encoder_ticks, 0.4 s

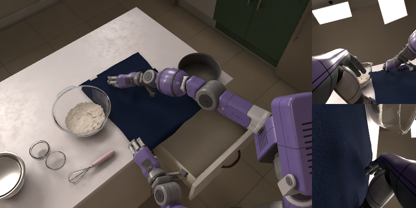R joints -54 143 10 29 -136 -8 -124, 723 -607 916, 33 -71 -62, 92 38 6, 95, tips 15 -9 122, 21 95 127, 4 107 125, -12 107 122. L joints 101 18 -72 94 -139 27 -128, 578 -186 1030, 19 -69 -70, -64 45 -62, 60, tips 15 -9 125, 21 -84 125, 4 -85 125, -12 -85 121. Torso joints 375. Camera 510 310 2047, 3 -57 -82, -100 -5 0
1433,3678,2161,2377,505,1956,639,95,15,-9,122,21,95,127,4,107,125,-12,107,122,3197,2251,1230,3114,462,2358,596,60,15,-9,125,21,-84,125,4,-85,125,-12,-85,121,375

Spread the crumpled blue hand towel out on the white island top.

1560,3655,2127,2517,496,1970,626,85,16,2,125,21,90,127,4,102,125,-12,102,122,3196,2253,1232,3118,460,2360,597,60,15,-9,124,21,-84,125,4,-85,125,-13,-85,121,374
